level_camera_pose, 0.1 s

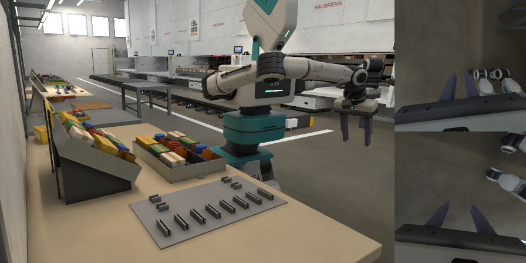R 601 286 992, 30 93 22, -60 0 80, 67. L 742 273 1186, 0 100 0, -80 0 -60, 24. Base. Camera 1259, 0 25 97, 100 -1 0
R650571498530593522440500580067 L685568546500600500420500440024 B500500500

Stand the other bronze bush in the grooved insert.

B499500502
